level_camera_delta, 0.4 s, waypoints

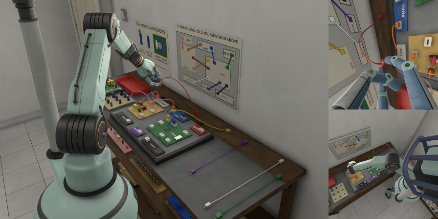R -69 570 1325, 57 78 25, -82 52 24, 24, tips 0 29 102, 15 3 147, -16 5 150. Base. Camera 758, -4 49 87, 100 8 0

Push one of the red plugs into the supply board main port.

R475548463488455468485t500500499i488498495m512499495 B500500500
